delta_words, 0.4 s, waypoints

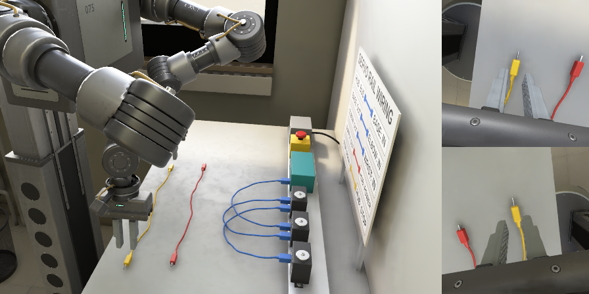R -200 623 663, -2 99 -14, -99 0 13, 21. L -147 625 1044, 2 99 14, 99 0 -13, 21. Base. Camera 681, 1 50 87, 100 -1 0

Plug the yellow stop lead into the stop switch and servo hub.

R left 1 down 44 near 1 cw 1 L left 1 down 43 open 1 B500500500
